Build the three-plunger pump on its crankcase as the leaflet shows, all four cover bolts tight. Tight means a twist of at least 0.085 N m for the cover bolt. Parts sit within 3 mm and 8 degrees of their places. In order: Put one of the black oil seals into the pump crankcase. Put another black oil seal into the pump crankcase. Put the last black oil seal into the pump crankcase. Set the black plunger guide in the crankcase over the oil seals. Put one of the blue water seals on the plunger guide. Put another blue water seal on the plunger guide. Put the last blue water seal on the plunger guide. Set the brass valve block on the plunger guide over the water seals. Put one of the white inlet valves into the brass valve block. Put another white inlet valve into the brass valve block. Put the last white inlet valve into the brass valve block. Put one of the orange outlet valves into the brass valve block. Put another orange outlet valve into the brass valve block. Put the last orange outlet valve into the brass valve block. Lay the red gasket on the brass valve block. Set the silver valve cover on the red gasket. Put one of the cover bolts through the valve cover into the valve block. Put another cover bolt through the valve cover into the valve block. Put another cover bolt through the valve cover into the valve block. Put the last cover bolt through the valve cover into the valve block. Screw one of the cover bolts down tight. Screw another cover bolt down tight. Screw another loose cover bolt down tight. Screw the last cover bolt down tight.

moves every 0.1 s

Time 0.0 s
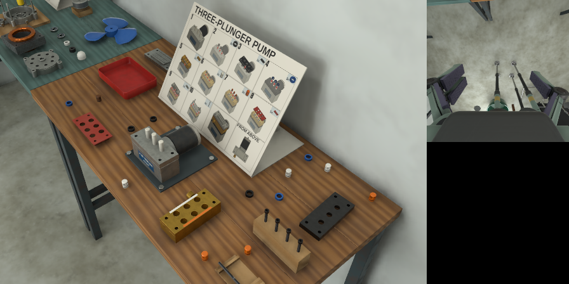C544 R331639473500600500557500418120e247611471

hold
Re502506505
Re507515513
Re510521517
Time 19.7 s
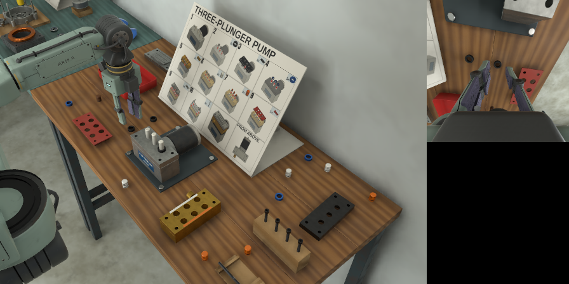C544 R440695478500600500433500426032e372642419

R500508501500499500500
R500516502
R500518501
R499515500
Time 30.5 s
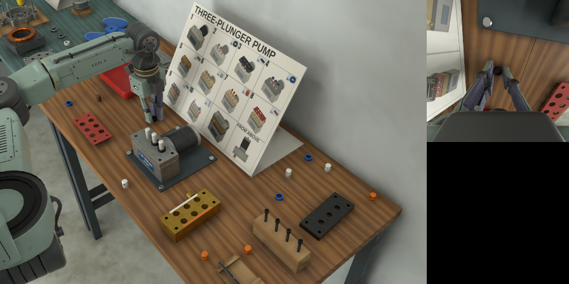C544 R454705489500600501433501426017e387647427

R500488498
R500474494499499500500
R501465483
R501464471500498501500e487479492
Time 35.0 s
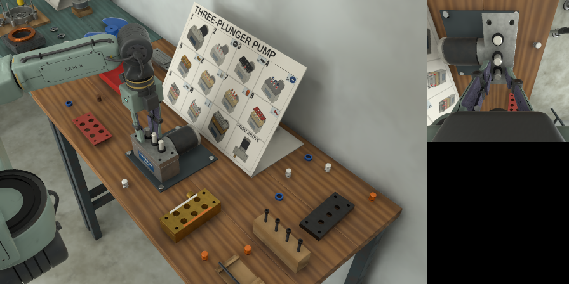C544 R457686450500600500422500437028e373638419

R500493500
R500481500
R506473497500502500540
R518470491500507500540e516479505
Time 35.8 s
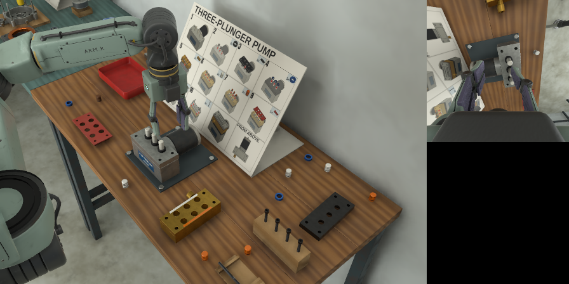C544 R475674442500600500409500458059e387626424

R548509478500521500500e542502516
R547509478500520500500e541504514
R548510477500520499500e544505512
R548510477500520499500e545507510
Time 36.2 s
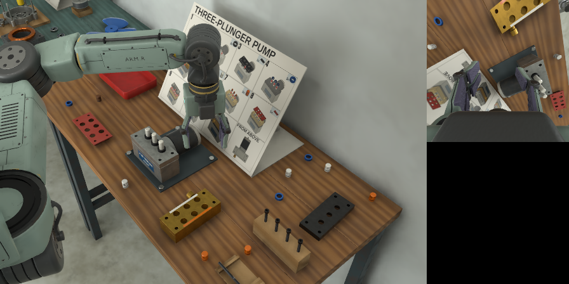C544 R496678433499600500401499488072e406628430

R548509476500520499500e547506507
R547509477500520500500e547506504
R548509477500521499500e549505501
R548509478500520499500
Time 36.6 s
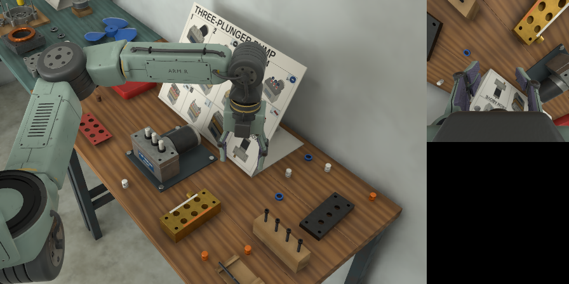C544 R517682423499600500402499519072e428630432

R548509479500520499500
R549509478500521499500
R548510479500520499500e548507489
R547510479500520499500e546505486
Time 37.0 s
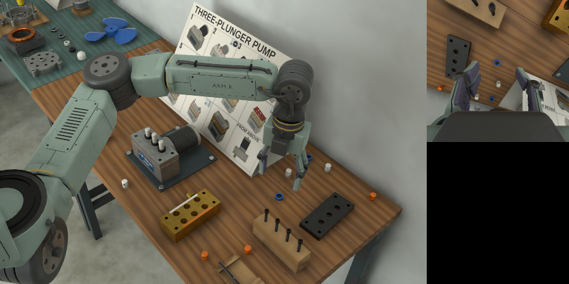C544 R538686414499600499412500548072e450634429

R545510480501519499500e545504483
R543510481501518499500
R537509483500515499500
R528509487500511499500
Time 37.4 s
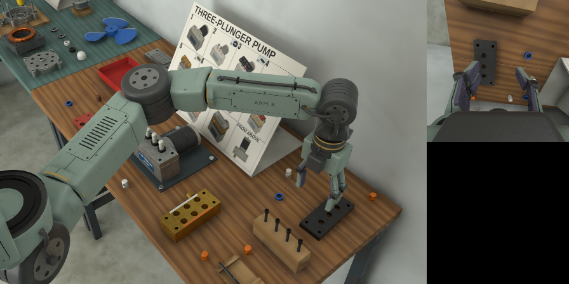C544 R556691405499600500428500570072e468637422

R520510491500506499500
R513509495
R508507498
hold
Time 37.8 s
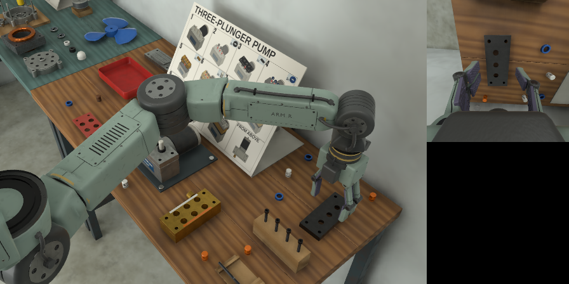C544 R563694402500600500432500573072e474640418

hold
hold
R500508499
R499516499e498504502
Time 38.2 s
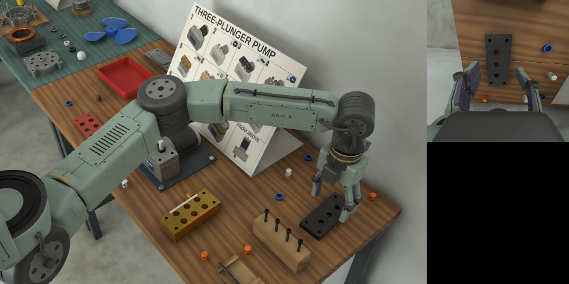C544 R563696402500600500432500573072e474640418

R499518500
R500513501
R500511500
R500509500
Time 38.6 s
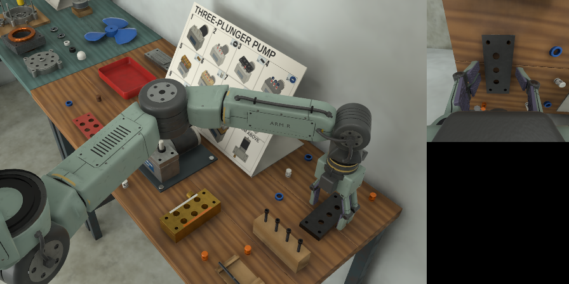C544 R563702402500600500432500573072e474643419

R500507500
R500505500
hold
hold
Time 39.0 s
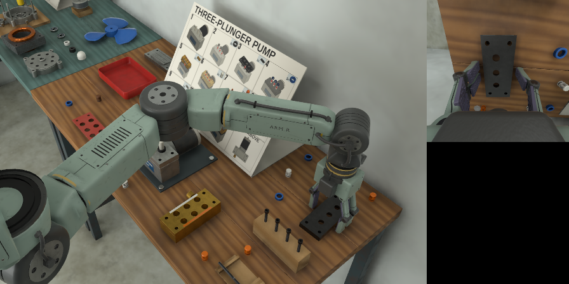C544 R563704402500600500432500573072e474644419

R500500500500500500474
hold
hold
hold
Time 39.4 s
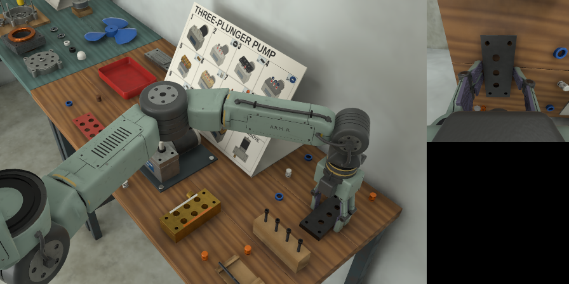C544 R563704402500600500432500573057e474644419

hold
hold
hold
hold
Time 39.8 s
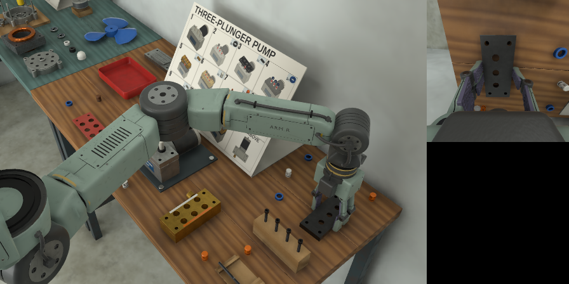C544 R563704402500600500432500573055e474644419

hold
hold
R497488501
R492476503500498500500
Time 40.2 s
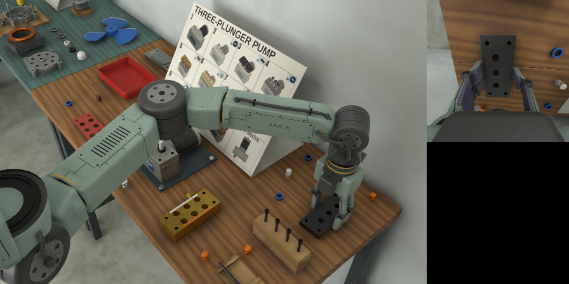C544 R562701402500600500432500573055e474643419

R478472509500490500500e480483511
R464476515500483500500e466484518
R455480519500479500500e456486521
R453483520499479501500e456488518
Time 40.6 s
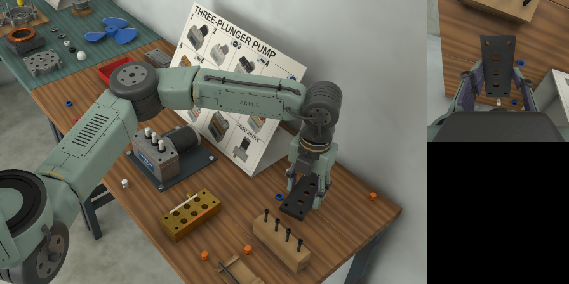C544 R547691409501600501416501554055e460637426

R452485521499479501500e454490516
R452487522500479501500e453490513
R453488521500479501500e453492510
R452487521500479501500e452491507
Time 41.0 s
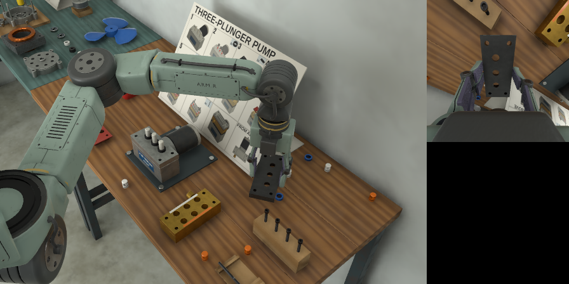C544 R526686418501600501403501525055e439633432

R451487520499479501500e451491504
R452487519499479501500e452492501
R453487520500479501500e452491498
R453487520500479501500e453491495
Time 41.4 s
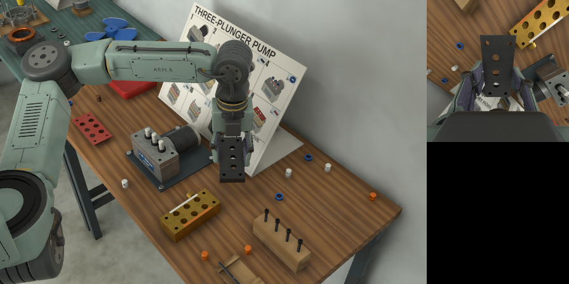C544 R505680426500600501400500494055e418629432

R451487520499478501500e452494493
R451487520499479500500e452495490
R451487521500479500500e454494487
R452487521500479501500e457492484
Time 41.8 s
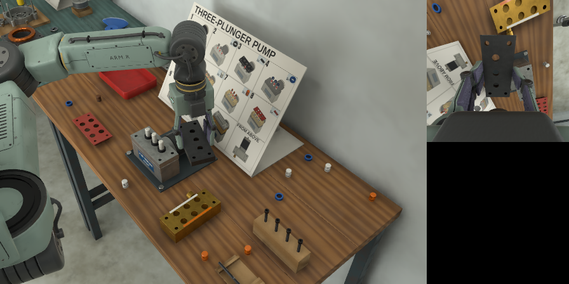C544 R484675434501600500407501463055e397627428

R452488521500479501500e459492482
R455490518500481501500e463495482
R462494515500485501500e470499485
R470499512500488500500e478501488
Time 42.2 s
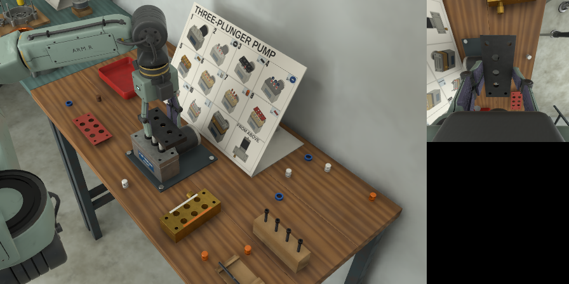C544 R466671442500600500420500440055e381625420

R480504509e484504492
R486508507500498501500e490506496
R493510504e494504498
R498509501500500500500
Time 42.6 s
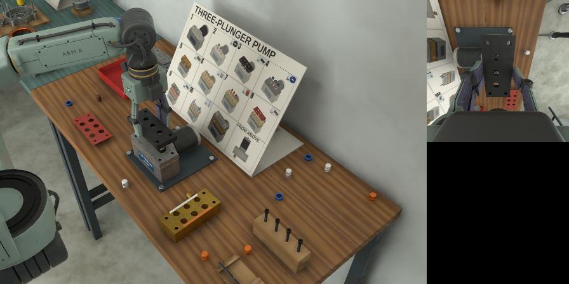C544 R461675444500600500422500437055e376627418

R500505500
hold
hold
R500502500
R500505500
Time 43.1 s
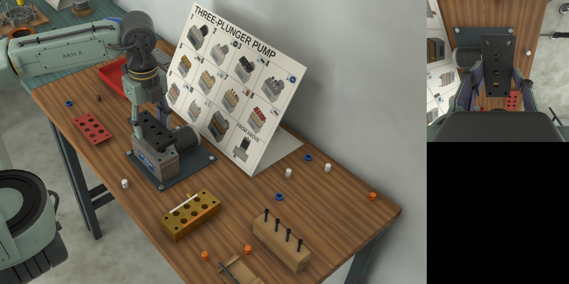C544 R461676444500600500422500437055e375628418

R500508500
R500508500
R501508500
R501508500
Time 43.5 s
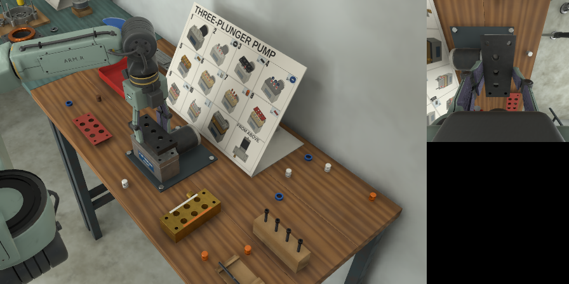C544 R461679444500600500422500437055e375629418

R500507500
R500505500
R500503500
hold
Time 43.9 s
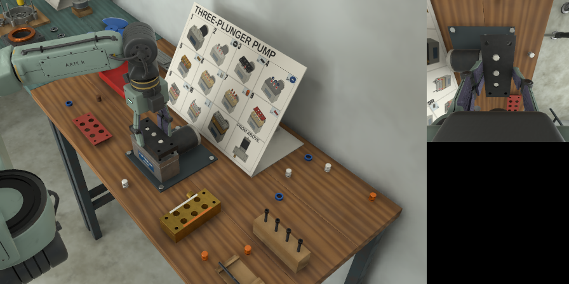C544 R461682444500600500422500437055e375631418

hold
hold
R500503500
R500506500
R500507500e500500500
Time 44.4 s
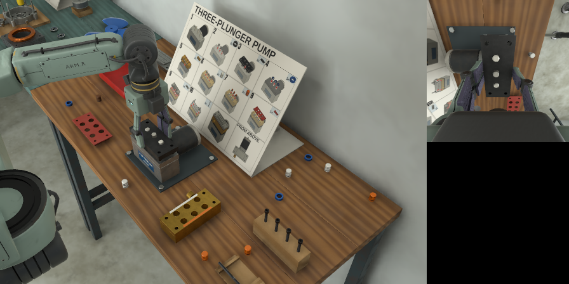C544 R461683444500600500422500437055e375632419

R500505500
R500504500
R500504500
hold
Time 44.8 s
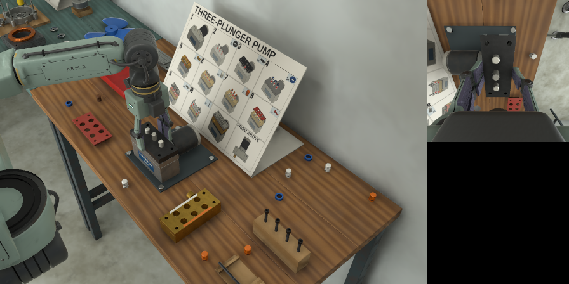C544 R461685444500600500422500437055e375632419

hold
hold
R500500500500500500515
R500500500500500500513
hold
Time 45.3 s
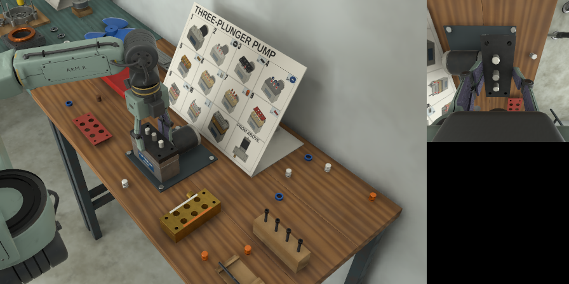C544 R461686444500600500422500437059e375632419

hold
hold
hold
R500493500
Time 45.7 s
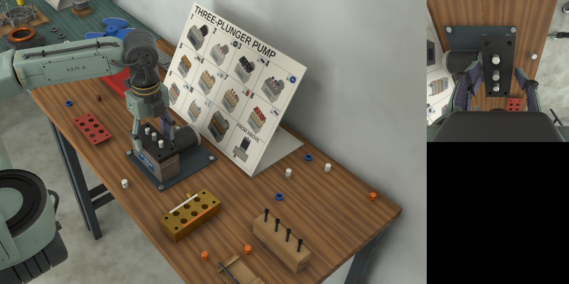C544 R461686444500600500422500437069e375632419

R500481500
R507473497500499500463
R520472493e520481506
R534482488500498500500e529483511
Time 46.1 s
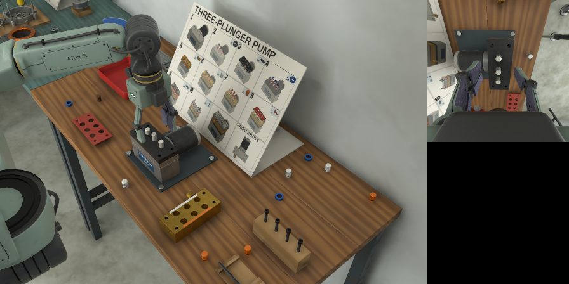C544 R465676443500600500423500437063e378627419

R544495483500497500500e537488515
R548507481500497500500e541494516
R551511481500497500500e544497516
R550512482500497500500e545499514
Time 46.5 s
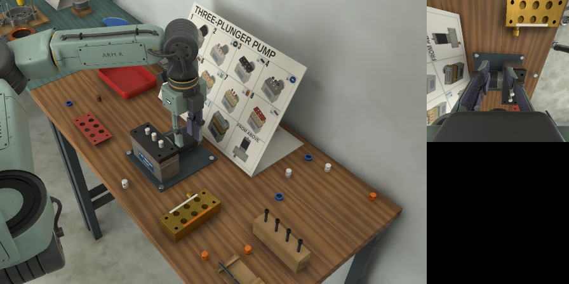C544 R485677435499600500426500433031e396623426

R549512482500497499500e546499511
R550512481500497499500e547501509
R549511482500497499500e548501506
R549511482500497499500
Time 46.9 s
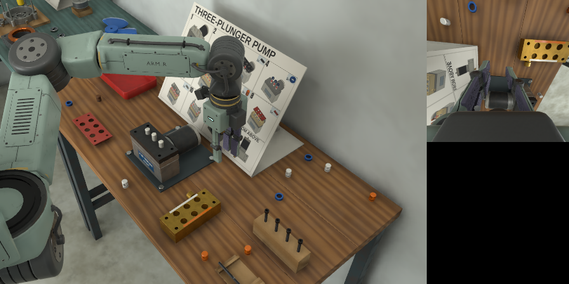C544 R507682427499600500429499430032e417623431

R550512482500497499500
R546513483500497499500
R544514484501497499500e544506496
R538515487e538505495
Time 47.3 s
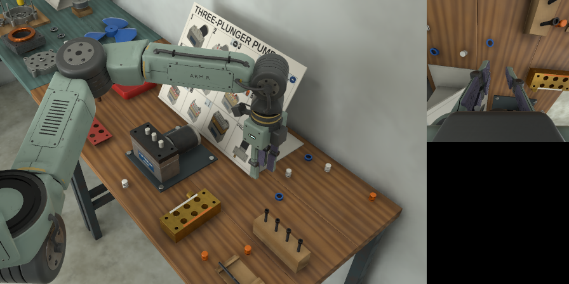C544 R527687420500600500432500427032e438626430

R529516490500499499500e529507496
R520515493500499499500
R511514496
R505510498
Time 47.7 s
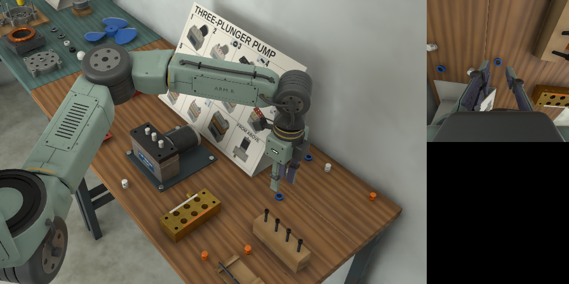C544 R537694417500600500433500426032e448629429

hold
R500501500
hold
hold
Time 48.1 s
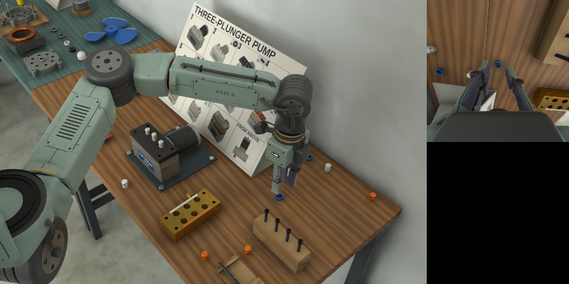C544 R537695416500600500433500426032e448630429

R499508501
R499516501
R499518500
R499514500
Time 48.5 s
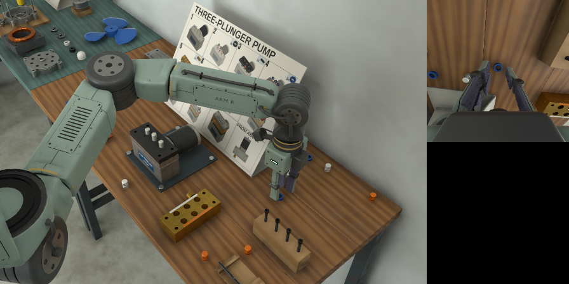C544 R537701417500600500433500426032e448633430

R500510501
R500509500e500501500
R500507500
R499504500
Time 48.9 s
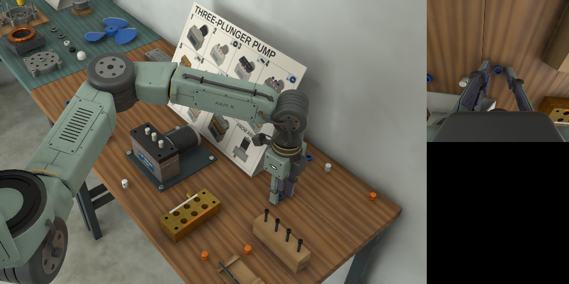C544 R537704417500600500433500426032e448634430

hold
R500501500
R500500500500500500479
hold
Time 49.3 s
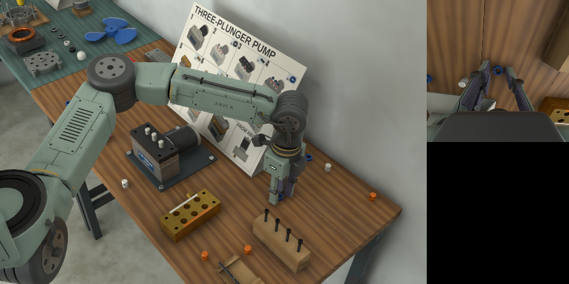C544 R537705417500600500433500426029e448635430

R500500500
hold
hold
hold
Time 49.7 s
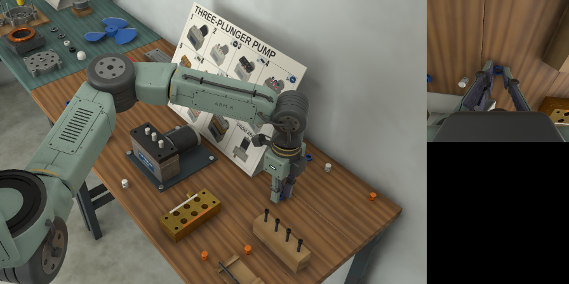C544 R537705417500600500433500426018e448635430

hold
hold
hold
hold
R498489501
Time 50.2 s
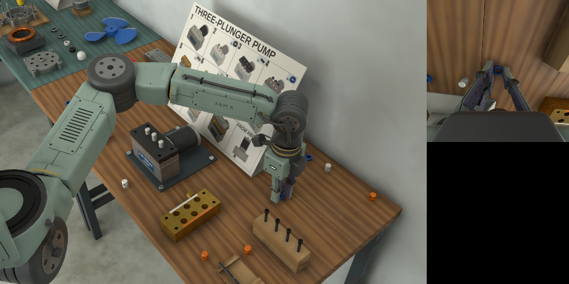C544 R537704417500600500433500426018e448635430

R493477502
R479472506
R465474511500499500500e465483504
R457478514499498501500e456485504
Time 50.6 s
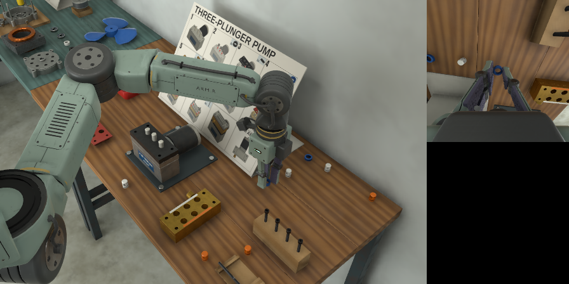C544 R526693420501600501434501425018e438629431

R454480515499498501500e454487502
R452483515e452490500
R452483516500499501500e452491497
R452483516500498501500e452494495
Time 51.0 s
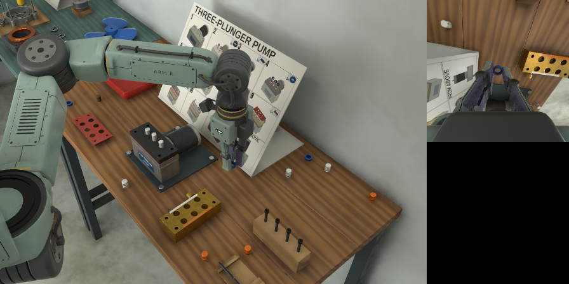C544 R506685426501600501435501424018e417625431

R452484517e453494492
R452484516499499501500e453493489
R452484516499499501500e454495487
R454486515500498501500e458498486
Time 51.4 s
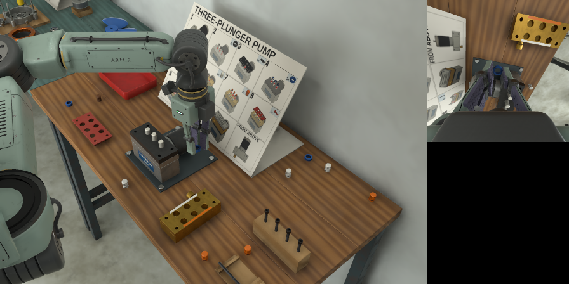C544 R485678433500600500437500422018e397622426

R456487514e461499485
R463490512e468499486
R472493509499499500500
R478497507
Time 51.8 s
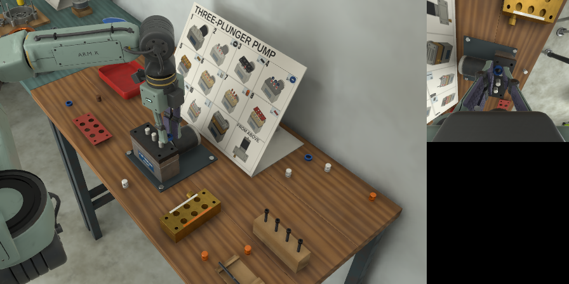C544 R470675438501600500438500421018e383622420

R483500505
R490504503
R496506502
R499505501
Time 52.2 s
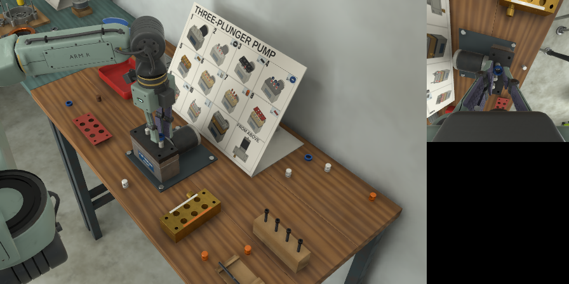C544 R466676439500600500438500421018e379624419

hold
hold
hold
R500503500
R500505501501501500500
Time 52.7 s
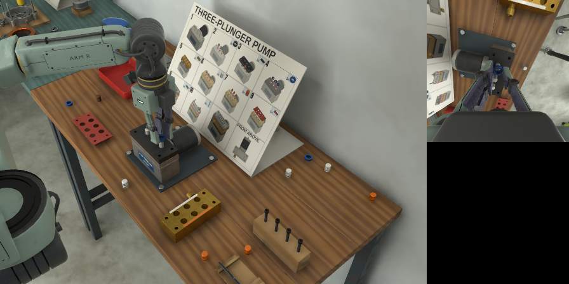C544 R466677439500600500438500421018e379625419

R500505501501507500500
R500505500500513500500e499504501
R500505500500516500500e502504502
R500504500500516500500e501506502
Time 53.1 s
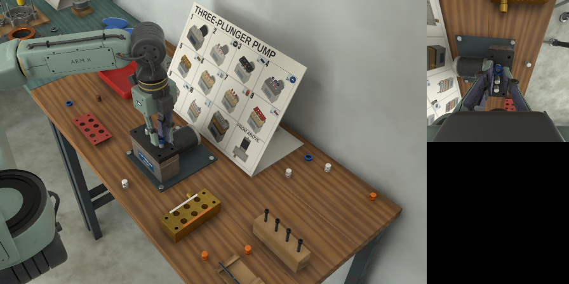C544 R466679439500600500424500435018e378626419

R500504500500516500500e500507502
R500505501500515500500
R500503500500509500500
hold
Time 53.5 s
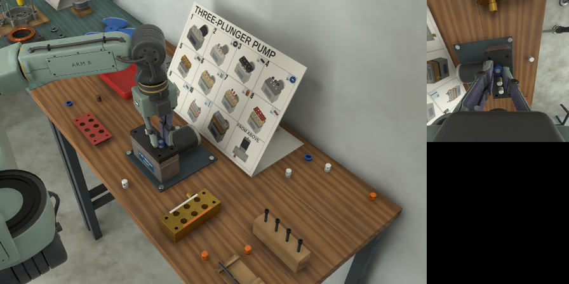C544 R466680439500600500414500448018e378629420

hold
hold
R500502501500494500500
R500504501500488500500
R500505500500489500500
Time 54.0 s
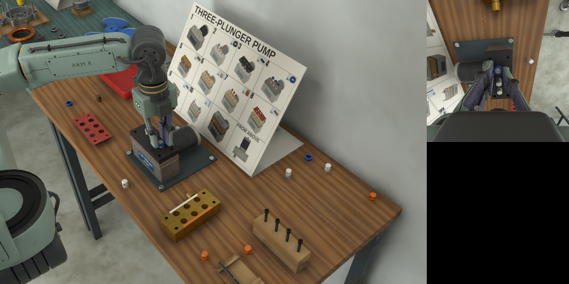C544 R466681439500600500419500441018e378629420

R500505500
R500504500500498500500
hold
hold
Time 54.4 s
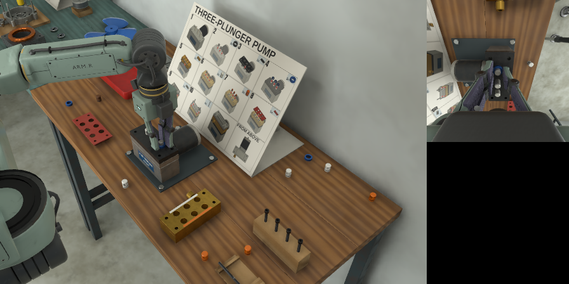C544 R466683439500600500422500437018e378630420

R500500500500500500514
R500500500500500500511
hold
hold
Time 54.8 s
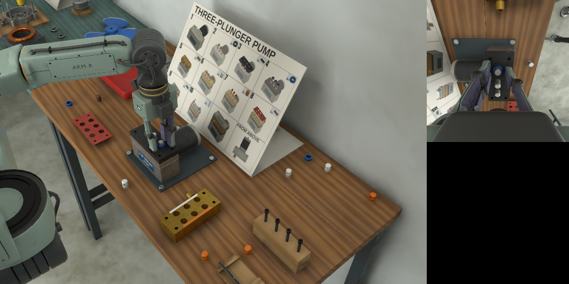C544 R466683439500600500422500437029e378630420

R500498500
R501486500e501491498
R505476499500501500503e507485499
R522478494501503501500e522484507
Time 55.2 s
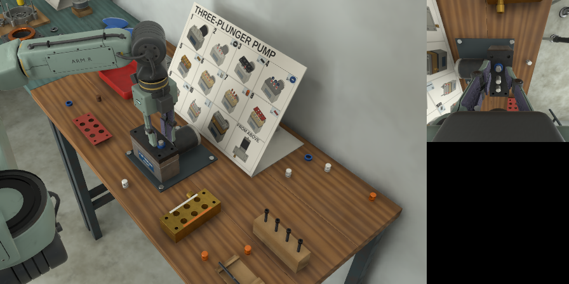C544 R467677439500600500422500438029e379626420

R541488489502505502500e540486515
R552499487503506502500e550489518
R553506487503507502500e552494516
R553508486503507502500e553496513
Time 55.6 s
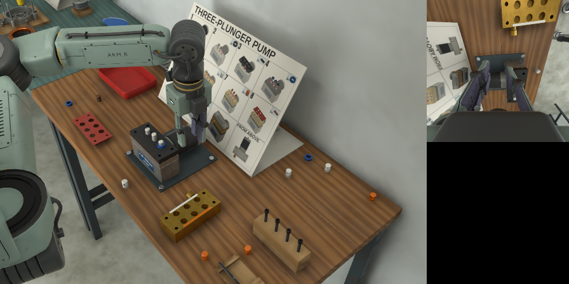C544 R487675434497600504417500445032e399621427

R553509486503507501500e554498510
R554509486503507501500e555500507
R553509486503507501500e555501503
R554509487503507501500e555503500
